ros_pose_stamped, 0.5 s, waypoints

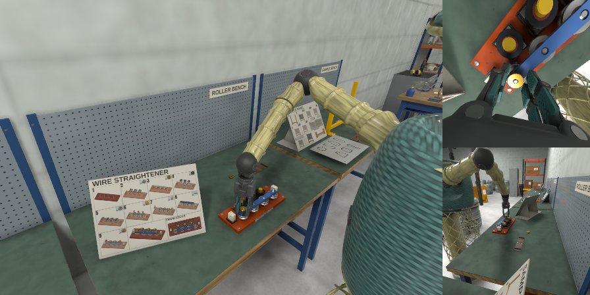R 570 -165 83, -1 0 -100, -99 -13 1, 35. Base. Camera 290 603 808, 41 -79 -46, -88 -47 2
pose: {position: {x: 0.5699, y: -0.1652, z: 0.0832}, orientation: {x: 0.750, y: -0.661, z: -0.002, w: 0.003}}
gripper: {position: 0.0346}
base: {forward: 0.0000, left: 0.0000, turn_left: 0.000}

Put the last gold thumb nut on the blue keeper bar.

pose: {position: {x: 0.5841, y: -0.1860, z: 0.1171}, orientation: {x: 0.822, y: -0.570, z: -0.002, w: 0.002}}
base: {forward: 0.0002, left: 0.0001, turn_left: 0.001}
